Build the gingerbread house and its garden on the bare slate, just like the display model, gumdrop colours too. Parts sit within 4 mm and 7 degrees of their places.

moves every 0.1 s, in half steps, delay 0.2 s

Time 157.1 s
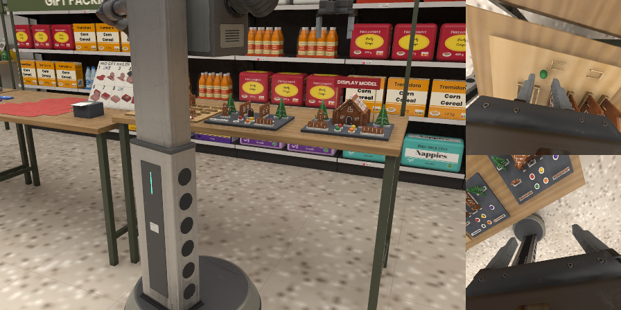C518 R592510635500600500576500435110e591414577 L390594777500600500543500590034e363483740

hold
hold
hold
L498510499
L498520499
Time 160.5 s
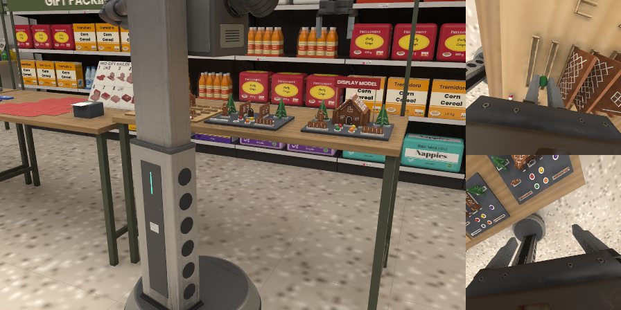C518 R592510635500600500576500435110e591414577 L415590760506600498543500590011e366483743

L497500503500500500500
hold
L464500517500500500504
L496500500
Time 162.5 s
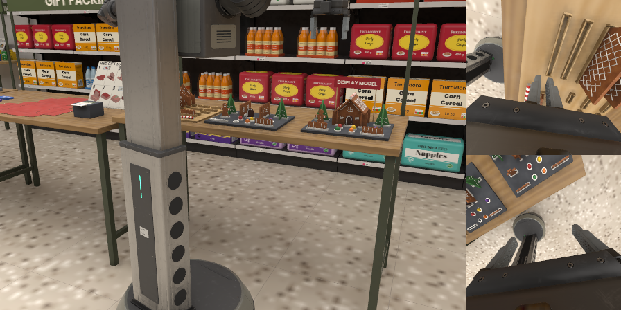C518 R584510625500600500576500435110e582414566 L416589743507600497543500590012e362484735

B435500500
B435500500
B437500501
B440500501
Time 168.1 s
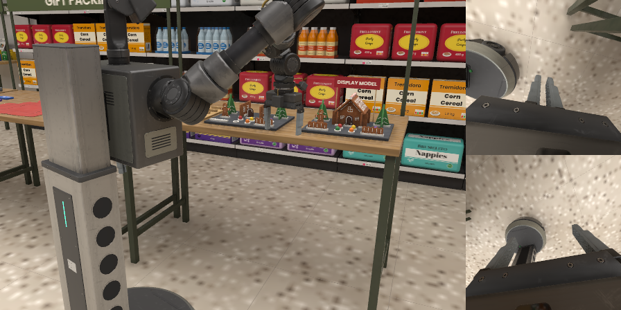C518 R541583575500600500576500435110e541486518 L373662693507600497542500591012e320556686

R500542500e500544500 L500542500e500544500
R500544500e500544500 L500544500e500546500
R501544498e500544500 L500544500e500544500
R501542498e500542500 L500542500e500542500
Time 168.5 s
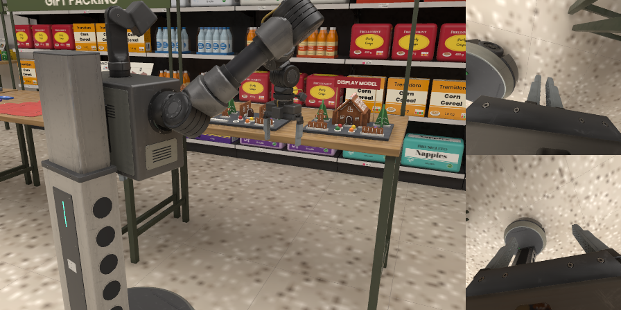C518 R541592575500600500576500435110e541496518 L373671693507600497542500591012e320566686

R500538500e498540499 L500538500e500540500
R500532500e495538496 L500532500e496538499
R500524500e495530496 L500524500e496532499
R498516499e498520499 L500516500e498520499
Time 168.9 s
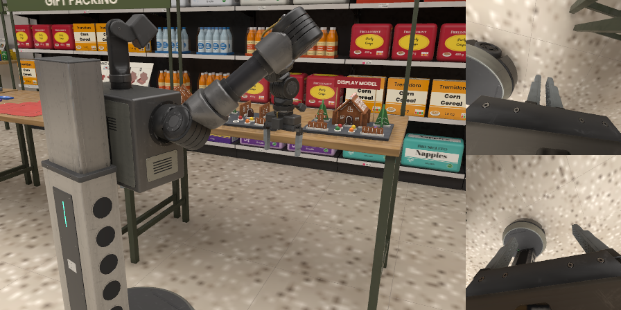C518 R541601575500600500576500435110e541504518 L373680693507600497542500591012e320574686

Re500510500 L500510500e500510500
R500504500
hold
L500500500
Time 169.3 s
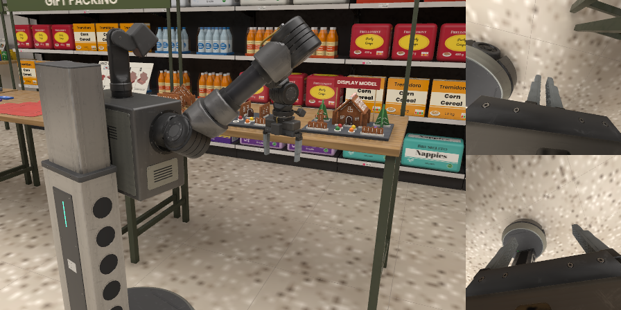C518 R541605575500600500576500435110e540509517 L373684693507600497542500591012e319579685

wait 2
L503506486498504499522
L505512470498510499500
L511520442494520498500
L518528421492530497500
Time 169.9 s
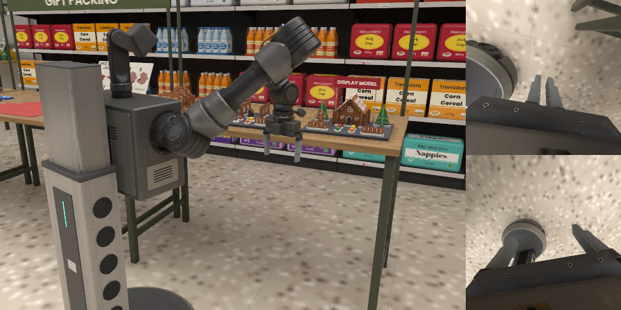C518 R541605575500600500576500435110e540509517 L374685691507600496544500590012e319579685

L522536406491536497500
L521538397490538498500
L521538392490536498500
L521538392489536496500e549540516
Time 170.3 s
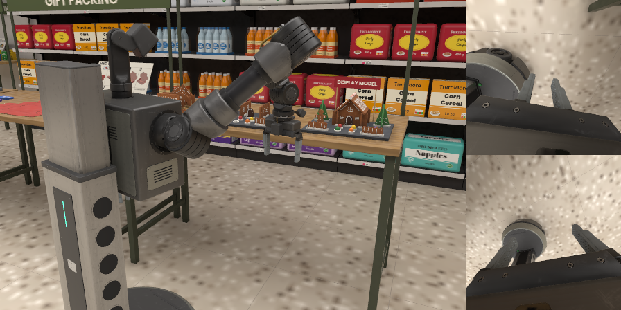C518 R541605575500600500576500435110e540509517 L377691675507599489563504578034e323583687

L519540392489538496500
L519538392491538497500
L517538389491538497500
L517538389489538496500
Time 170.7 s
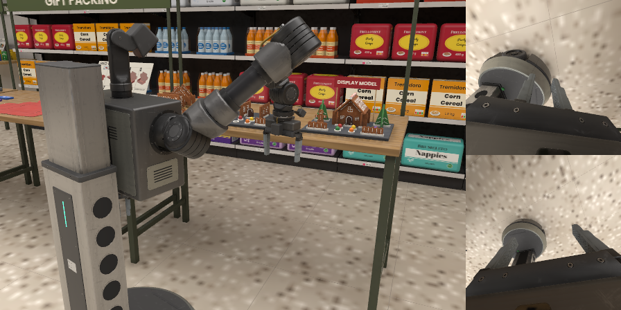C518 R541605575500600500576500435110e540509517 L381699652505598480581508558034e333592690

L517540391488538498500
L519540392488538498500e585576489
L519540392491538497500e588578481
L519540392491538497500e590580471
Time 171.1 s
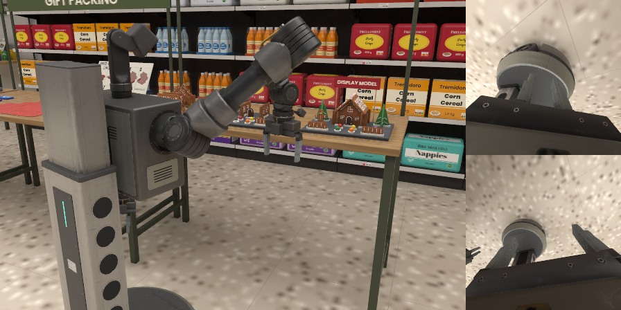C518 R541605575500600500576500435110e540509517 L385707629500596472594509533034e347606691

L516538393491538497500e587580462
L514536394489538496500e586576453
L514536394489536496500
L516538399490534498500
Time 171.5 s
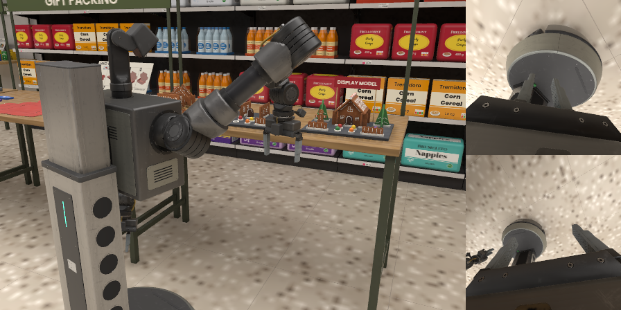C518 R541605575500600500576500435110e540509517 L389716607494594466600508505034e366623685

L513534413492530499500
L513530426492528497500e546552440
L509528435494524498500e523548443
L506528438494522498500
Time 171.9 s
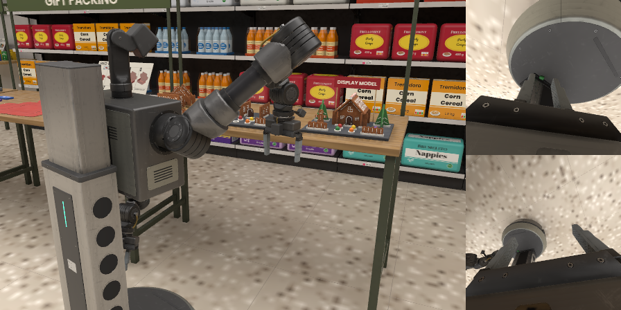C518 R541605575500600500576500435110e540509517 L391723587487592462598506481034e382637673

L503530439494522498500
L503534441494522498500
L499538444494522498500
L497540445494520498500
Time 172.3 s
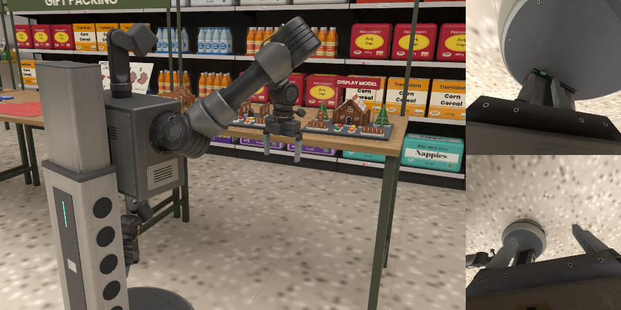C518 R541605575500600500576500435110e540509517 L393729574482590461593504465034e388646661

L495542451494518498500
L491542456494518498500e494530447
L490534469496514499500e486524458
L492522480498508499500
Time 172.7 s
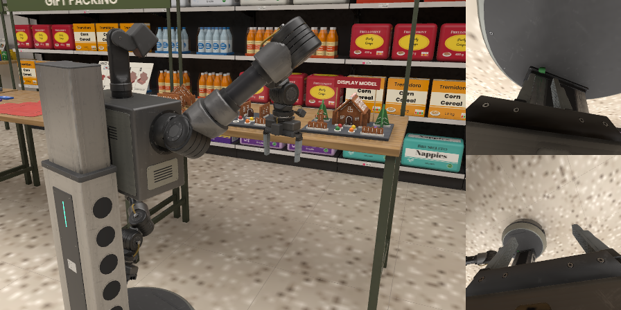C518 R541605575500600500576500435110e540509517 L392738563477589460587501451034e393652649

L497510490
hold
hold
hold
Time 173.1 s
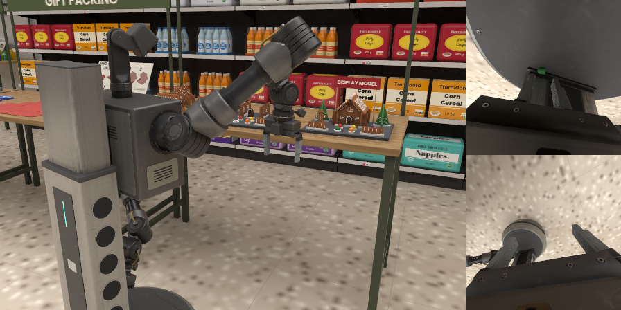C518 R541605575500600500576500435110e540509517 L390742560475588460585500447034e391656643

hold
L498506499501492498496
L494512498503484499500
L487518495503474499500
L485522494504468500500
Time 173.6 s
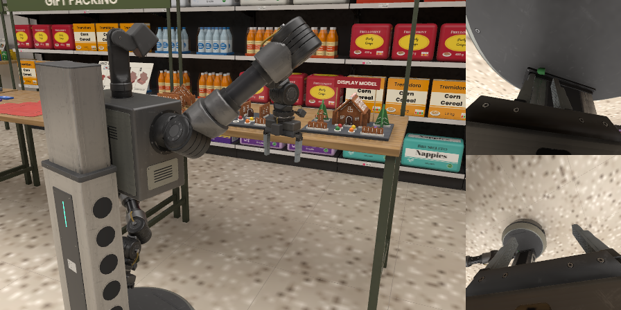C518 R541605575500600500576500435110e540509517 L390743560477589460587500450034e390656643

L487522495503470499500
L491522495503478497500
L494522493
L497522490
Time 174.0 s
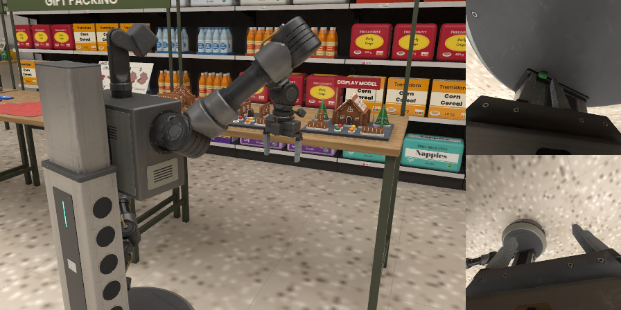C518 R541605575500600500576500435110e540509517 L387747559486590458595500468030e380658643

L496520492
L498514493
L500510496500498500500
L500508496
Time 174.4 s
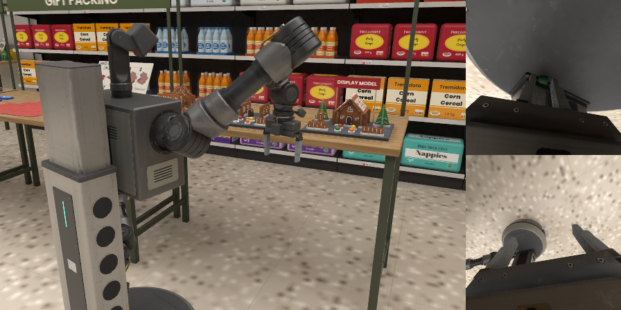C518 R541605575500600500576500435110e540509517 L387751557487590458596500471030e377659641

hold
hold
L498500499
L498500499500500500482
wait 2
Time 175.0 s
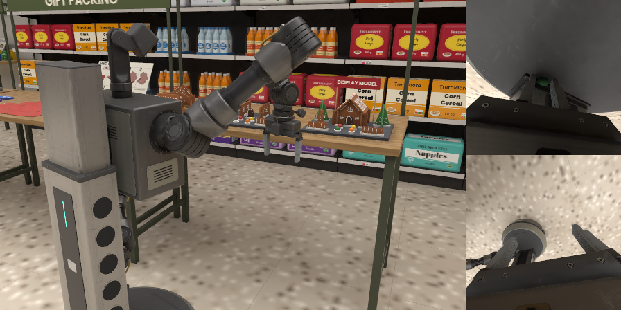C518 R541605575500600500576500435110e540509517 L386753556488590458596500471030e377660639

hold
hold
hold
hold
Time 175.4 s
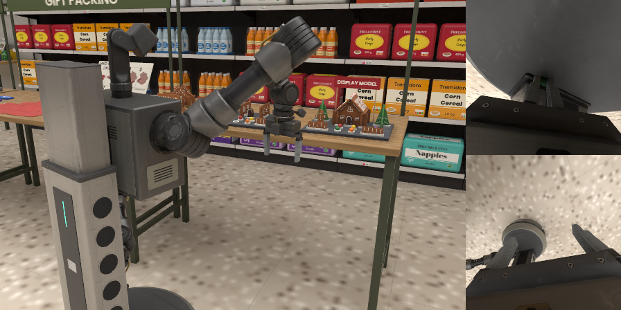C518 R541605575500600500576500435110e540509517 L386752556487590458596500471013e377660639

hold
L502504501500500500496
L502504501500500500504
R500500500
hold
L501500503
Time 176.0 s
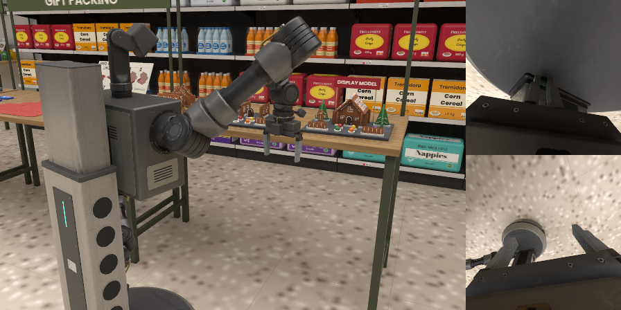C518 R541605575500600500576500435110e540509517 L386752556487590457596500471013e377660640

L502494505
L502490511503500499515
L507484515504502500500
L501502498500500500500
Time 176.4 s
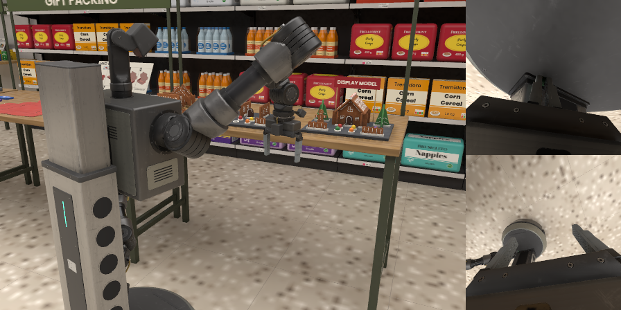C518 R541605575500600500576500435110e540509517 L387752557487590458596500471007e377659640

L497510490497498501489
hold
hold
hold
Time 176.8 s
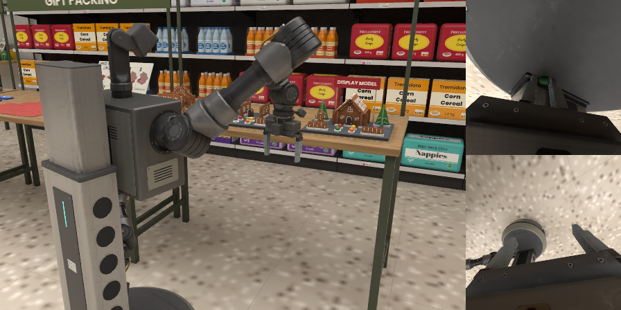C518 R541605575500600500576500435110e540509517 L387751557487590458596500471024e377659640

L500496500498494499520
L500494500496486499500
L496492499494478500500
L496492500493474502500
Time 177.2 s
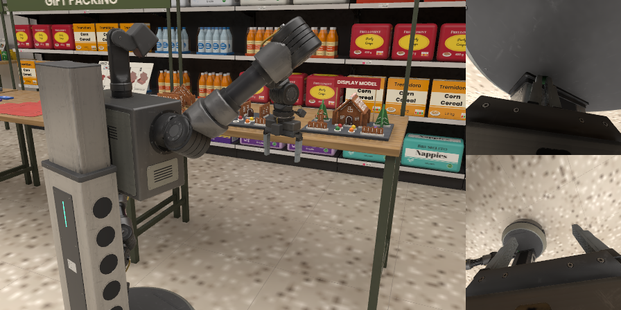C518 R541605575500600500576500435110e540509517 L387751557488590457596500473010e376659641

L496494500496478500500
L500496500496484499500
L500498500498492499500
L500498500
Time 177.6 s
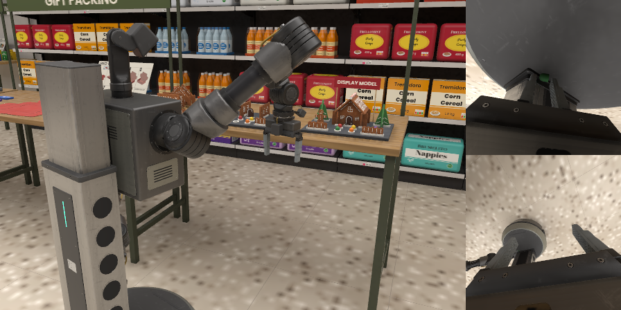C518 R541605575500600500576500435110e540509517 L386749557495588452599500489028e369658643

hold
hold
hold
L499500497500508500503
L499500497502516501500
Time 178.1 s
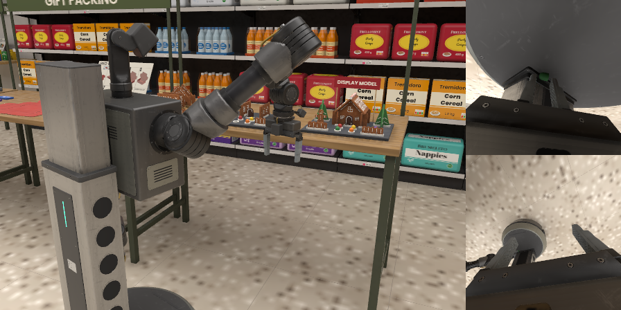C518 R541605575500600500576500435110e540509517 L386749557497587452600499492028e367658644

L501500496503526499500
L501500498504534500500
L501500498505536498500
L501500496504538500500
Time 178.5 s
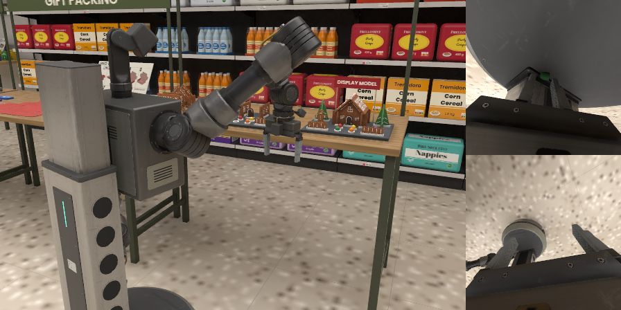C518 R541605575500600500576500435110e540509517 L386749556492588453598499482031e371659643

L501500496504538500500e561502478
L503500497504536500500
L501500496504534500500e538504473
L503502497504530500500e521506472
